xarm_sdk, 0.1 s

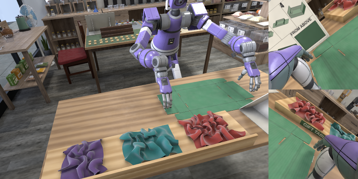R 685 -253 53, -9 0 -100, 100 0 -9, 96, tips 15 -12 123, 21 106 124, 4 106 125, -12 106 122. L 667 265 58, -7 0 -100, -100 1 7, 96, tips 15 12 123, 21 -106 124, 3 -106 126, -13 -107 122. Base. Camera 1411 -514 658, -82 9 -57, 16 98 -7
right.set_servo_cartesian([685.2, -253.0, 52.9, -174.7, 0.0, 89.9])
right.set_gripper_position(850)
right.move_thumb(14.9, -12.4, 122.8)
right.move_index(21.2, 105.5, 124.1)
right.move_middle(4.1, 105.9, 125.2)
right.move_ring(-12.3, 106.3, 121.9)
left.set_servo_cartesian([667.1, 264.5, 57.8, 175.8, -0.1, -90.3])
left.set_gripper_position(850)
left.move_thumb(15.5, 12.0, 123.1)
left.move_index(21.1, -105.7, 124.2)
left.move_middle(3.5, -105.9, 125.7)
left.move_ring(-12.5, -106.9, 121.6)
base.move(0.0, 0.0, 0.0)

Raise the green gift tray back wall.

right.set_servo_cartesian([715.4, -253.5, 45.5, -175.0, 0.2, 89.9])
right.move_thumb(15.3, -11.9, 122.8)
right.move_index(21.3, 105.6, 124.1)
right.move_middle(3.9, 105.3, 124.9)
right.move_ring(-12.3, 106.5, 121.9)
left.set_servo_cartesian([694.6, 264.3, 51.2, 176.1, 0.0, -90.3])
left.set_gripper_position(849)
left.move_thumb(15.6, 12.0, 123.0)
left.move_middle(2.9, -106.5, 125.7)
base.move(-0.1, 0.0, 0.0)
